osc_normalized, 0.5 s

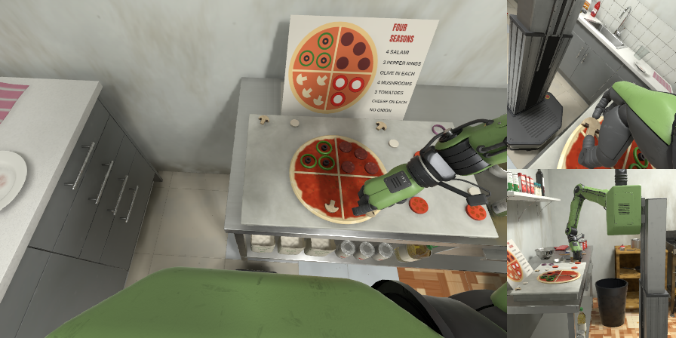R 322 -258 1047, -1 0 -100, -32 95 1, 18, tips 17 23 107, 17 68 108, 7 45 64, -10 42 58. Camera 114 3 1613, 47 3 -88, 7 -100 0

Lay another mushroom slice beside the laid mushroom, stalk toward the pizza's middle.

[0.209, 0.304, 0.000, 0.000, 0.000, 0.228, 0.94, 0.000, 0.000, 0.000, 0.000, 0.000, 0.000, 0.000, 0.000, 0.000, 0.000, 0.000, 0.000]
